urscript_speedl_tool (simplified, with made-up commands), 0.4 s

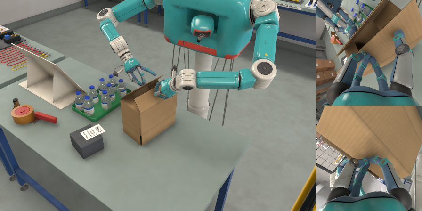R -66 722 1109, 53 66 -53, 70 0 71, 84, tips 0 -7 123, 9 0 124, 0 90 112, -8 0 123. L 8 724 1035, -54 66 52, 69 0 72, 68, tips 0 74 123, 6 0 123, 0 -7 123, -8 0 124. Base. Camera 969, 1 61 79, 100 -1 0

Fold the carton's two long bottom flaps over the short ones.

right: speedl(in_tool([0.006, -0.002, 0.070, 0.02, 0.24, 0.00]), a=5)
right: rq_move(87)
right: set_thumb([0.000, 0.000, 0.000])
right: set_index([-0.010, 0.000, -0.002])
right: set_middle([0.000, 0.000, 0.000])
right: set_ring([0.000, 0.000, 0.000])
left: speedl(in_tool([-0.005, 0.002, 0.070, 0.01, -0.24, 0.00]), a=5)
left: rq_move(148)
left: set_thumb([0.000, 0.000, 0.000])
left: set_index([0.000, 0.000, 0.000])
left: set_middle([0.000, 0.001, 0.002])
left: set_ring([0.006, 0.000, -0.001])
set_base([0.000, 0.000, 0.000])
